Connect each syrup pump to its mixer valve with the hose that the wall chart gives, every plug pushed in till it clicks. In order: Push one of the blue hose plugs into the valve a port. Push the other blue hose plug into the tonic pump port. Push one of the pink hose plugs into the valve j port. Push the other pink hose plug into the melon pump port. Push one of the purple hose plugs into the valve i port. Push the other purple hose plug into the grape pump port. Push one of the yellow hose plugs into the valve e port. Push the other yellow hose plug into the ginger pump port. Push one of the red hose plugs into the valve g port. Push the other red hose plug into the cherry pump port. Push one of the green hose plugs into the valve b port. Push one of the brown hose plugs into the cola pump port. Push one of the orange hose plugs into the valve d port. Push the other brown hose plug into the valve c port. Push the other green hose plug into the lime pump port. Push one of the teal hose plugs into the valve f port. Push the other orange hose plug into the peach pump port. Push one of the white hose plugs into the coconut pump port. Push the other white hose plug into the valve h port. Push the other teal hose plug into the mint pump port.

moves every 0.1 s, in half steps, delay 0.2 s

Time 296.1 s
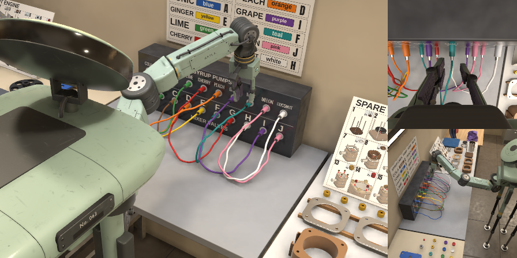C531 R547670592513597521585500448042e463646541

R454496427e433494496
R454496427e436494492
R454496429
R454496429
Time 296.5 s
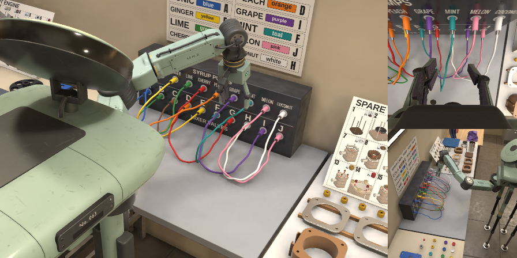C531 R537669576513597521585500448070e447643540

R456496429
R456496429e452498488
R456498427e452494484
R458496430e458494485
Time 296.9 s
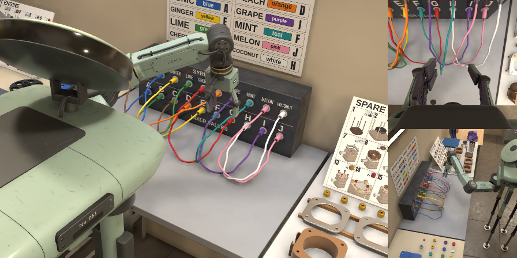C531 R527668560513597521585500448070e435643538

R462496437e464496486
R471498453
R482498470
R491498486
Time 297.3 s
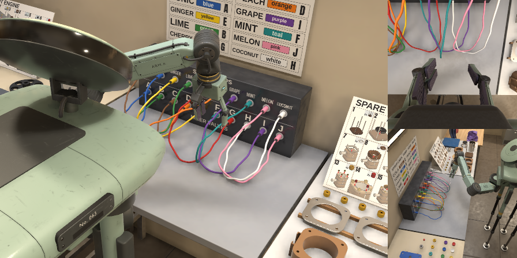C531 R518667546513597521585500448070e427642535

hold
hold
hold
hold
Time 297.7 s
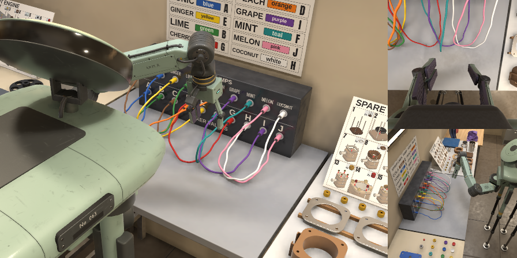C531 R516666543512597520585500448070e426642534

hold
hold
hold
hold
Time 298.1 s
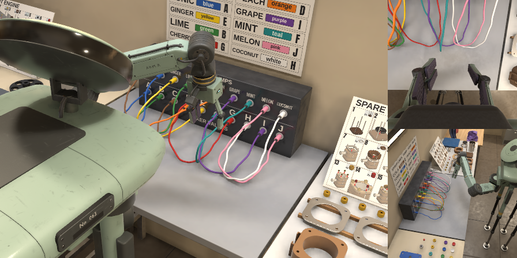C531 R516666543512597520585500448070e426642534

hold
hold
hold
hold
